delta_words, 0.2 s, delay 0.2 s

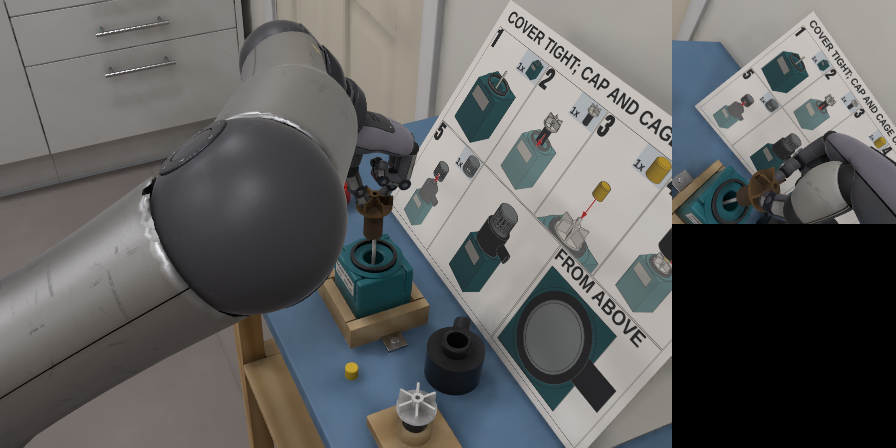R 39 482 605, 0 100 0, 91 0 41, 4, tips 13 26 104, 14 50 105, 6 37 56, -8 35 50. Base. Camera 649, 0 65 76, 100 0 0

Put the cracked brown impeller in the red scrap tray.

R left 2 up 6 away 5 ccw 1 close 4t501506499i500495499m500500501r500500500 B500500500
